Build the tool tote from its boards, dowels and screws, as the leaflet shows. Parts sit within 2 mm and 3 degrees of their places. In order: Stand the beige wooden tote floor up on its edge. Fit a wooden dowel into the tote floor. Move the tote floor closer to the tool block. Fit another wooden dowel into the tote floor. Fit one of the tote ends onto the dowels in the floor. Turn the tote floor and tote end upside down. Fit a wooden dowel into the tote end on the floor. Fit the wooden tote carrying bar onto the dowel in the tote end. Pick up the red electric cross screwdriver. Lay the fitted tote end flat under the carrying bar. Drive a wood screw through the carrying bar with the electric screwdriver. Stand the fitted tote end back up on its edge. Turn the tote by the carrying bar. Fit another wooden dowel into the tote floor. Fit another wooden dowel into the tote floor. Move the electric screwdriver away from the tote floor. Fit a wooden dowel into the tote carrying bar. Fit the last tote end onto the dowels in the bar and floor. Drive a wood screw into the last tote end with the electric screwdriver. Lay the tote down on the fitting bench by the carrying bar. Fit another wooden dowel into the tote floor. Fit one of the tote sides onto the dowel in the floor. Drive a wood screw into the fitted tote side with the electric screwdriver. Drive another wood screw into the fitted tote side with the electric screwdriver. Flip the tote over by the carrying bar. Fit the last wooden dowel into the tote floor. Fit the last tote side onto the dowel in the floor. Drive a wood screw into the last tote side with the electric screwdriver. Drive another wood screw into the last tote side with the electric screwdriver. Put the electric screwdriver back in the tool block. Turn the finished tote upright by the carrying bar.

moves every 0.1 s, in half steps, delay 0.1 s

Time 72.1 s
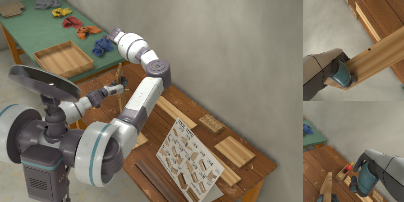C541 R466765662500600501561499579006t524539633i527577635m509554593e508711542 L446804653509503600400501509008t522456653i529428654m506428653e321811539

R598460460498518501500e565476461
R600462459498518501500e560478461
R602462459497518499500e557480458
R603466460499518498500e555482459
R604482458499520498500e555490459
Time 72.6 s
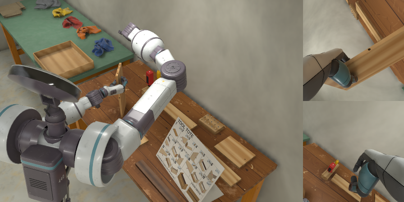C541 R491754651501600501573499569006t524539633i527577635m509554593e525705531 L446804653509503600400501509008t522456653i529428654m506428653e321810539

R605502455497522499500e553500459
R603512456499524498500e551504458
R599534457499524498500e546514462
R593550458499524498500e543522465
R590560461499524498500e539526467
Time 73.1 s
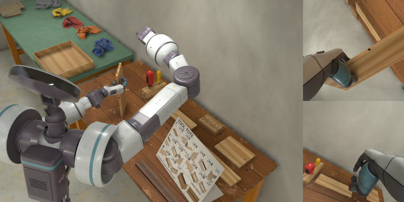C541 R520759639502600501586498551006t524539633i527577635m509554593e542707518 L446804653509503600400501509008t521456653i529428654m506428653e321811539

R587566460499524498500e536530470
R586568460499524498500e532532471
R586566460499524498500e530530472
R584570461499524498500e528532473
R582574462499522498500e526532473
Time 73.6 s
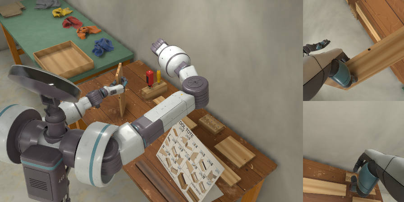C541 R540774630503600500594497534006t524539633i527577635m509554593e549713512 L446804653509503600400502509008t521456653i529428654m506428653e321811539

R580574462501520497500e524532472
R580576462501520497500e522534473
R576578462501518497500e520536474
R573584461499516498500e519538476
R570584464499514498500e517536477
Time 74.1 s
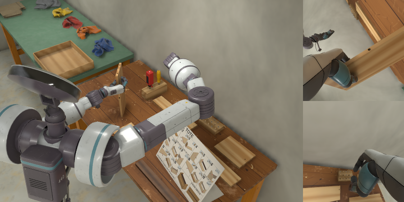C541 R560794620505600500599496517006t524539633i527577635m509554593e555722505 L446804653509503600400502509008t521456653i529428654m506428653e321811539

R571584466501512497500e515536477
R570586464501512497500e513538478
R570582464501514497500e512536481
R571584461501514497500e509538484
R570586464501514497500e507538485
